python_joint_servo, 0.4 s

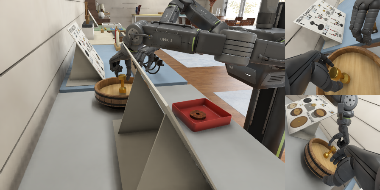R joints -42 143 36 116 42 -13 84, 550 -90 108, 27 21 -94, 74 58 34, 40, tips 13 13 105, 18 65 105, 4 65 105, -10 65 102, -23 68 92. L joints 101 14 -95 56 108 -57 -13, 657 -6 108, 0 -1 -100, -60 80 -1, 29, tips 13 -11 105, 13 -68 106, 5 -37 62, -8 -34 55, -18 -33 50. Torso joints 545. Base. Camera 758 753 366, -22 -89 -41, -97 23 1
right.servo_j([-0.735, 2.493, 0.628, 2.022, 0.737, -0.221, 1.461])
right.gripper.move(0.040)
right.move_thumb(0.013, 0.013, 0.105)
right.move_index(0.018, 0.065, 0.105)
right.move_middle(0.004, 0.065, 0.105)
right.move_ring(-0.010, 0.065, 0.102)
right.move_little(-0.023, 0.068, 0.092)
left.servo_j([1.761, 0.237, -1.657, 0.972, 1.888, -1.001, -0.234])
left.gripper.move(0.029)
left.move_thumb(0.013, -0.011, 0.105)
left.move_index(0.013, -0.068, 0.106)
left.move_middle(0.005, -0.037, 0.062)
left.move_ring(-0.008, -0.034, 0.055)
left.move_little(-0.018, -0.033, 0.050)
torso.move(0.545)
base.move(0.000, 0.000, 0.000)

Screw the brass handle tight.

right.servo_j([-0.732, 2.493, 0.626, 2.022, 0.739, -0.219, 1.461])
right.move_index(0.017, 0.066, 0.105)
right.move_middle(0.004, 0.066, 0.106)
left.servo_j([1.902, 0.229, -1.881, 1.151, 1.664, -0.907, 0.504])
left.move_middle(0.005, -0.037, 0.063)
